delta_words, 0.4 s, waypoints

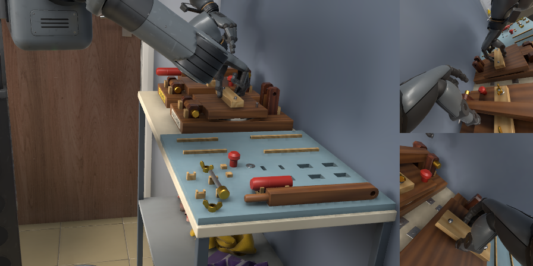R 117 356 1342, 1 100 -2, 96 0 28, 34, tips 17 11 124, 25 62 125, 6 62 125, -14 43 56. L 97 268 1583, 15 98 -14, -72 21 66, 56, tips 17 3 124, 28 -95 125, 6 -44 75, -13 -41 66. Base. Camera 1246, 2 34 94, 100 -6 0

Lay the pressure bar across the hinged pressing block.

R down 5 tipaway 0 close 15t502516498i500493498m500492496r500500500 L right 0 open 1t501499500i500499500m500500500r500500500 B500500500
